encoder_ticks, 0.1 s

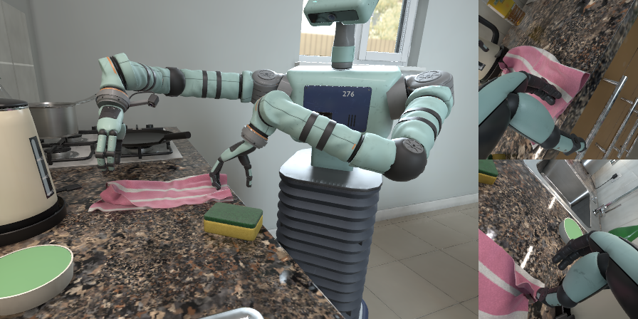R joints 72 78 -55 82 115 -65 4, 611 -363 94, 5 -5 -100, 85 53 2, 39, tips 13 13 104, 17 65 105, 4 65 105. L joints 74 5 -53 89 -161 95 173, 415 -185 15, -3 6 -100, -44 89 6, 62, tips 13 -2 105, 18 -76 105, 3 -77 105. Torso joints 222. Camera 1005 99 266, -87 -40 -28, -42 91 2
2869,2934,1423,2976,3351,1303,2089,39,13,13,104,17,65,105,4,65,105,2895,2100,1442,3065,217,3134,4015,62,13,-2,105,18,-76,105,3,-77,105,222

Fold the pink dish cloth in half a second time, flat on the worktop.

2845,2905,1451,2914,3424,1275,1943,30,13,21,103,17,60,104,4,62,104,2896,2099,1441,3058,220,3135,4012,63,13,-2,105,17,-76,105,3,-79,105,222
